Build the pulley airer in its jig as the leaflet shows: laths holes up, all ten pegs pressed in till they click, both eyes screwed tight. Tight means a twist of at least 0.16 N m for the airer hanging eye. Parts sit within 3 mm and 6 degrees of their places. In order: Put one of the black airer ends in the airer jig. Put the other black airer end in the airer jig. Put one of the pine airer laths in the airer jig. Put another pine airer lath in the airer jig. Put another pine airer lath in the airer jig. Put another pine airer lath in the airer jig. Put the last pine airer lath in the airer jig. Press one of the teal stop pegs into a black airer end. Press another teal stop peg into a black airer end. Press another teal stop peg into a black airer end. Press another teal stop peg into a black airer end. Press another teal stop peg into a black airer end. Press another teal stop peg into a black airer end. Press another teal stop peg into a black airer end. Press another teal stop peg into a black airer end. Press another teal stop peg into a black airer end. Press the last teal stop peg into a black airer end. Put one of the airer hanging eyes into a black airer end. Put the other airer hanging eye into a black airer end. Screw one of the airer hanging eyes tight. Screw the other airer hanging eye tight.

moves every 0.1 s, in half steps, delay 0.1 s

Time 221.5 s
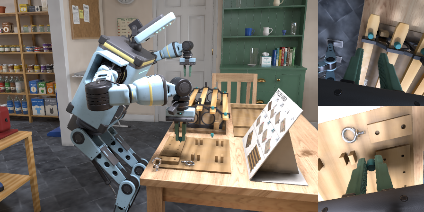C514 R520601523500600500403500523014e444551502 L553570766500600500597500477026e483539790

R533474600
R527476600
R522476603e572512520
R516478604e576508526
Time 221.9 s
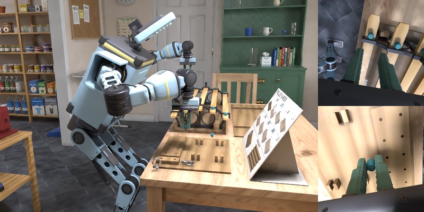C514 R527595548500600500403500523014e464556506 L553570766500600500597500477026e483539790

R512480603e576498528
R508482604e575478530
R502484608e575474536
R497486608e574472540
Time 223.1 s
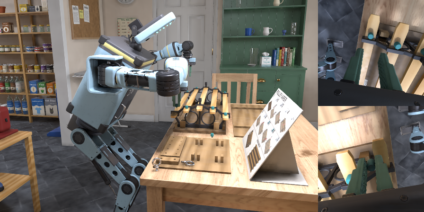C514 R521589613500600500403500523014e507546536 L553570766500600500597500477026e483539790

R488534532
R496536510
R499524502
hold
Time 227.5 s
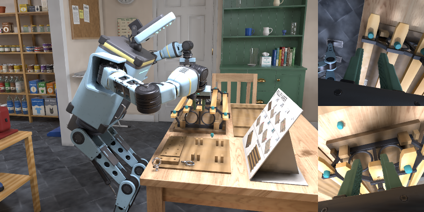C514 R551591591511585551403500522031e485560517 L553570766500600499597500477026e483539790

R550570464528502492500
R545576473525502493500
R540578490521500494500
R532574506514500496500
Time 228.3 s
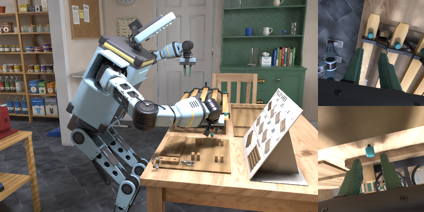C514 R565617589516571569403500523031e484576523 L553570766500600500597500477026e483539790

R500502500500500500500
hold
hold
R501508508
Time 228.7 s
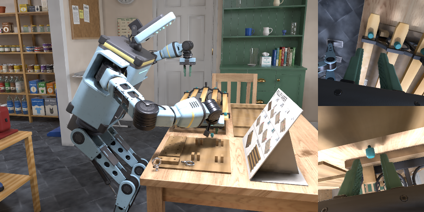C514 R565617589516571569403500523031e484576523 L553570766500600500597500477026e483539790

R504516517
R506520521
R504518520
R501512511
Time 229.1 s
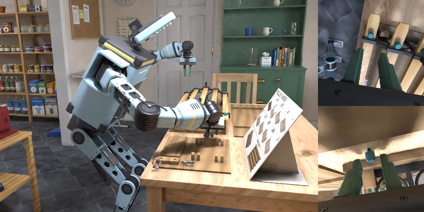C514 R566620593516571569403500523031e486577525 L553570766500600500597500477026e483539790

hold
R500500500
R500500500500500500469
hold
hold
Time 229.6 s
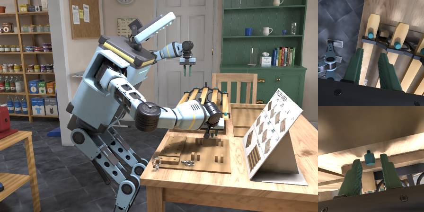C514 R566622594516571569403500523018e486578525 L553570766500600500597500477026e483539790

hold
hold
hold
R498484487
R495464475
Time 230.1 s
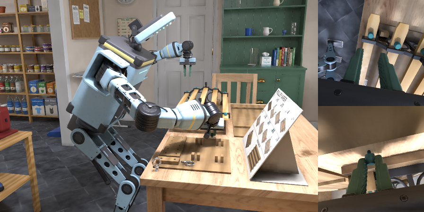C514 R565620593516571569403500523014e486577525 L553570766500600500597500477026e483539790

R491436468
R485418471
R481406489
R478402510
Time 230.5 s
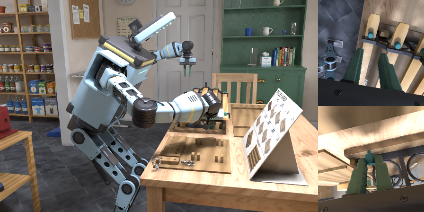C514 R563606587517571569403501523014e483572520 L553570766500600500597500477026e483539790

R478408529
R480418541
R477430554
R474440564e522474506
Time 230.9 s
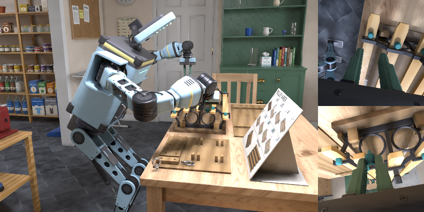C514 R558585596517571568403500523014e485564518 L553570766500600500597500477026e483539790

R472458569e523480510
R475474568
R483492554
R490508536
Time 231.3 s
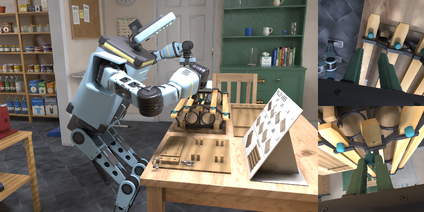C514 R552579610516571568403500523014e490561521 L553570766500600500597500477026e483539790

R498522524
R501530517
R502520510
hold
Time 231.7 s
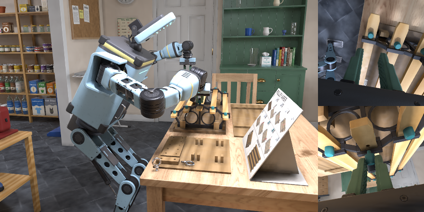C514 R552584614516571569403500523014e491564523 L553570766500600500597500477026e483539790

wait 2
R502506501
R502512504
R500512506
R500508503
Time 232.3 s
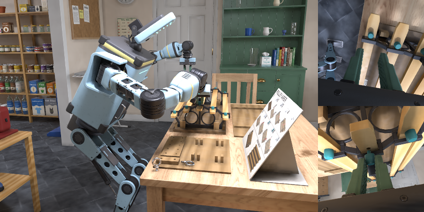C514 R553585615517571569403501523014e491565523 L553570766500600500597500477026e483539790

R499508502
R499506502
R499508502
R500514500
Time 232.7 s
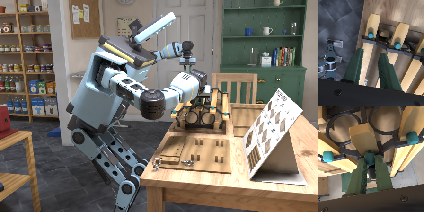C514 R552586615517571569403501523014e491565523 L553570766500600500597500477026e483539790

R500520500
R500526500
R502522501
R500520500
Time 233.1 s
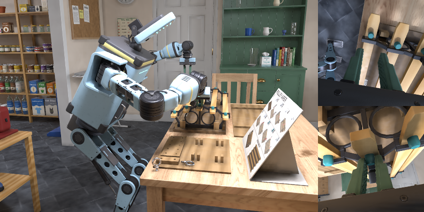C514 R553588615517570570403501523014e490566523 L553570766500600500597500477026e483539790

hold
hold
hold
R499508502
R499498502
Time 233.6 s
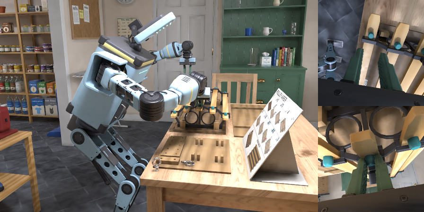C514 R553588615517570570403501523014e490566523 L553570766500600500597500477026e483539790

R499494502
R500492500
R500492500
hold
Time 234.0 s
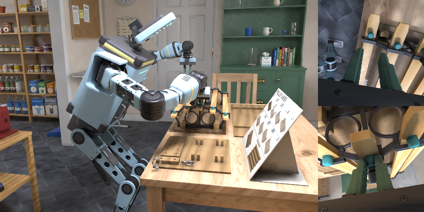C514 R552587615516571568403500523014e491566523 L553570766500600500597500477026e483539790

hold
R500498500
R500500500
R500500497
hold
R500504497
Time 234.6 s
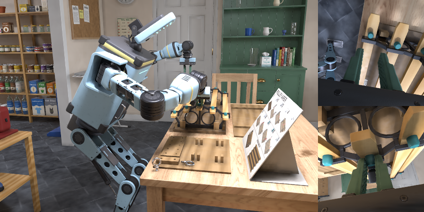C514 R552587615516571569403500523014e491566523 L553570766500600500597500477026e483539790

R500506497500500500514
R500504497500500500512
R500496497500500500540
R498480490
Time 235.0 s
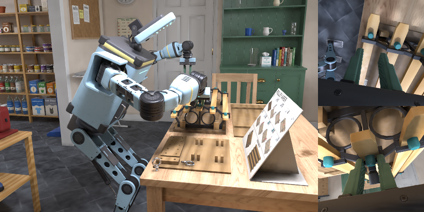C514 R552588614516571569403500523026e490566523 L553570766500600500597500477026e483539790

R494468479
R490472460496506502500
R489486440492512503500
R485508410485522505500e446472456
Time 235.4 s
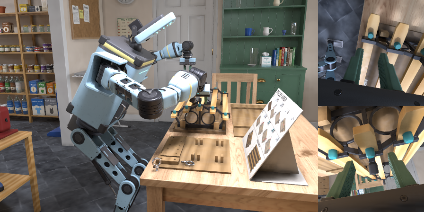C514 R551582608518572567403500526054e486562518 L553570766500600499597500477026e483539790

R479528387478530507500
R475538376474538512500
R474542374470544516500
R474542371469550521500
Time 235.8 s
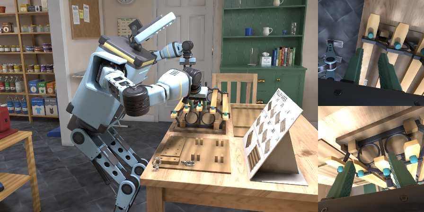C514 R546589583527584548413500549054e470556508 L553570766500600499597500477026e483539790

R472542370468552525500
R469542370470552529500e465480486
R468540372473554532500e472482489
R469536373477554533500
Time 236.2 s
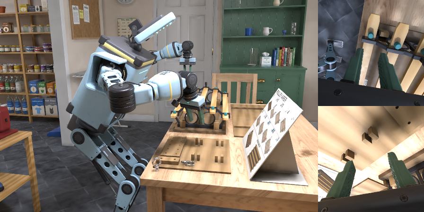C514 R540597558524595520435500576054e463553505 L553570766500600499597500477026e483539790

R468538375481550534500
R466540378485546532500
R466540381489542531500
R466542389493536526500
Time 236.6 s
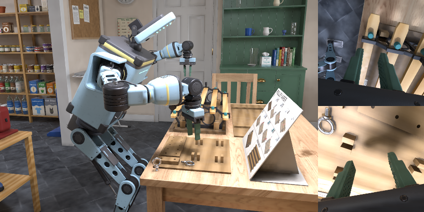C514 R532606527500600500472500596054e458553504 L553570766500600500597500477026e483539790

R471544409496526520500
R479544442497514513500
R490538475
R495522493
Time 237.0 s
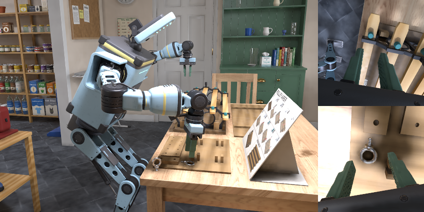C514 R526615510487599499489500599054e457555504 L553570766500600500597500477026e483539790

R498508499498500499500
hold
hold
R498512499
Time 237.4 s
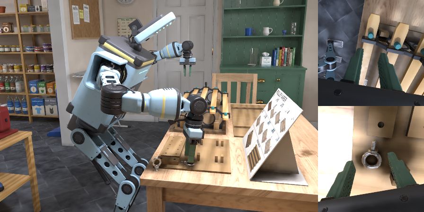C514 R526617510487599498489500599054e456555504 L553570766500600500597500477026e483539790

R498524499
R497530497
R497526500
R499516502e503498500
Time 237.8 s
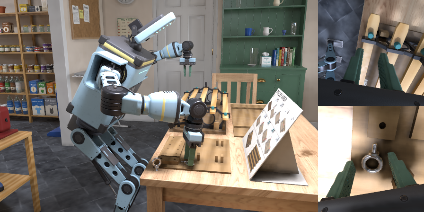C514 R525622509487599498489501599054e456556504 L553570766500600500597500477026e483539790

hold
hold
R498500499502500501460
R498500499500500500460
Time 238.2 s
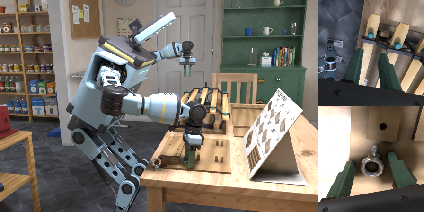C514 R525624509487599498489500599054e456556504 L553570766500600500597500477026e483539790

R500500500500500500460
R500500500500500500465
hold
hold
R500482500
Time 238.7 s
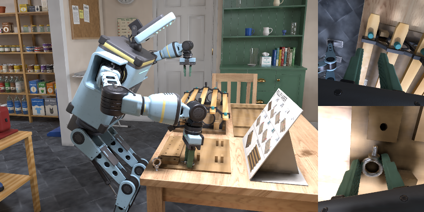C514 R525624509487599498489500599034e456556504 L553570766500600500597500477026e483539790

R503462505
R510450525499492492500
R519448548500480482500
R531448577502464470500
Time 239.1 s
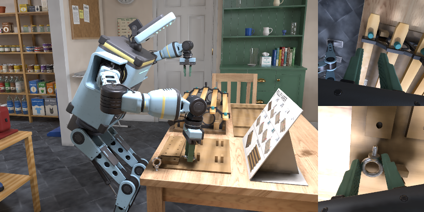C514 R527615513492600498484501599034e455553503 L553570766500600500597500477026e483539790

R541452599506452463500
R545452610509442455500
R544450612516438451500
R539452608522436450500e481488497
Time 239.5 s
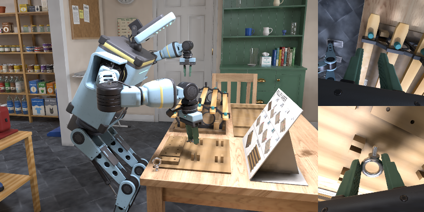C514 R536604535522597505449507586034e452552503 L553570766500600500597500477026e483539790

R536454602526436454500e484494497
R533452600532436457500
R530450603538434459500
R529448601541436462500
